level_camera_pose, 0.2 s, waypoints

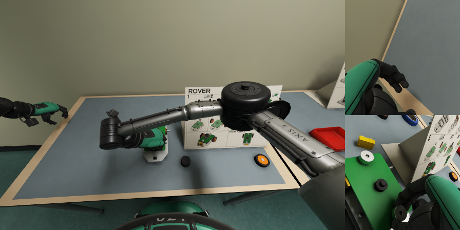R -75 442 232, 0 100 0, 84 0 54, 19, tips 14 30 124, 24 63 125, 6 65 125, -10 43 55, -22 42 50. L -607 471 404, -27 96 12, -41 0 -91, 37, tips 15 -21 124, 23 -72 125, 7 -72 125, -10 -40 66, -22 -39 59. Base. Head -2 42. Camera 1340, 0 73 68, 100 0 0
R481610308500600500584500554019t500500500i500500500m500500500r500500500l500500500 L348618351473596512459500409037t500500500i500500500m500500500r500500500l500500500 B500500500 E500500

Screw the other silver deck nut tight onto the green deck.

R482610308500600499584500555004t502511497i499495498m500496499l501499501 Lt500501499
